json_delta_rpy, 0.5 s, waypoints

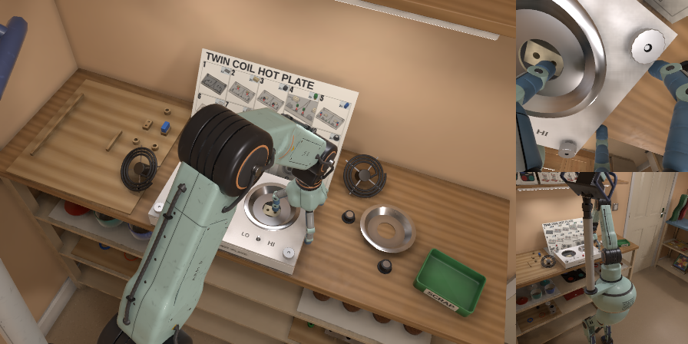R 431 -156 59, 1 -2 -100, 1 -100 2, 119, tips 0 -68 146, 59 34 147, -59 34 147. Base. Camera -177 -218 1030, 57 17 -80, 35 -94 5

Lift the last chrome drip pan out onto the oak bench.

{"arm": {"position": {"x": -0.6, "y": -2.6, "z": -10.1}, "rotation": {"roll": -0.2, "pitch": -0.2, "yaw": 0.0}, "thumb": {"thumb_x": 0.0, "thumb_y": 0.1, "thumb_z": 0.5}, "index": {"index_x": 0.6, "index_y": 0.7, "index_z": -0.3}, "middle": {"middle_x": -0.3, "middle_y": 0.2, "middle_z": -0.1}}}
